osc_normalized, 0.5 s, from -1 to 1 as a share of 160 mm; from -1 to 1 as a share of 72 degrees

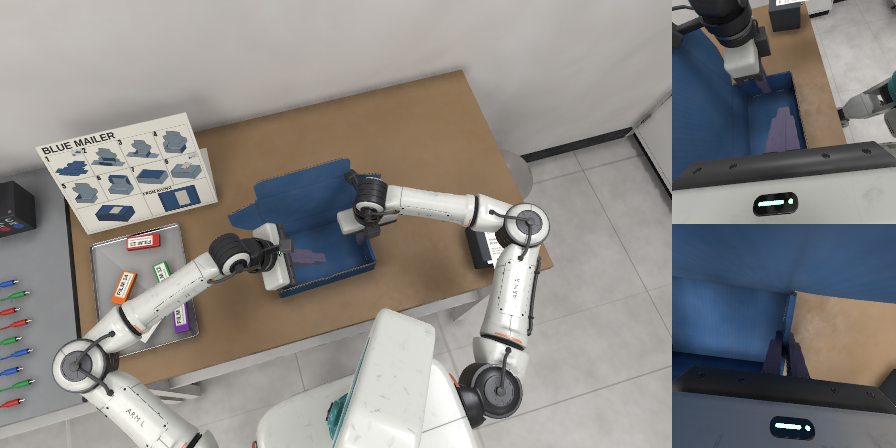R 464 -164 37, 1 0 -100, -1 -100 0, 9. L 416 -33 135, 1 -64 -77, -100 5 -5, 0. Base. Camera 97 40 1181, 35 -12 -93, -31 -95 1

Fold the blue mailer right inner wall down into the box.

[0.000, 0.000, 0.000, 0.000, 0.000, 0.000, 0.90, -0.030, -0.415, -0.070, -0.222, -0.019, 0.244, 1.00, 0.000, 0.000, 0.000]
